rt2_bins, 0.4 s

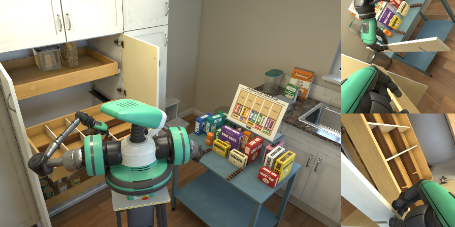R 460 -102 1084, 26 -24 -94, 71 71 1, 3, tips 15 37 125, 25 54 126, 7 55 126, -10 43 56, -22 42 51. L 390 173 1135, 21 4 -98, -18 98 0, 13, tips 15 -27 124, 15 -66 125, 7 -43 74, -10 -40 66, -21 -39 60. Base. Camera -1071 131 2153, 83 -22 -50, -24 -97 4

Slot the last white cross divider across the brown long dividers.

0 128 128 128 128 128 128 255 128 128 128 128 128 128 128 128 128 128 128 128 128 128 128 128 128 128 128 128 128 221 128 128 128 128 128 128 128 128 128 128 128 128 128 128 128 110 126 142
